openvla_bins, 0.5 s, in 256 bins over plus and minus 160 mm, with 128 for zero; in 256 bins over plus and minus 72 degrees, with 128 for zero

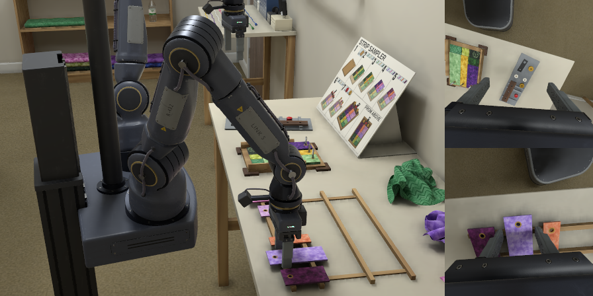R 135 234 1251, 1 90 43, -13 -43 89, 60. L 37 -311 1808, 1 90 43, -30 -41 86, 110. Base. Camera 1629, -1 -90 -43

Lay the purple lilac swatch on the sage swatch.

128 129 129 128 128 128 102 128 128 128 128 128 128 255 128 128 128
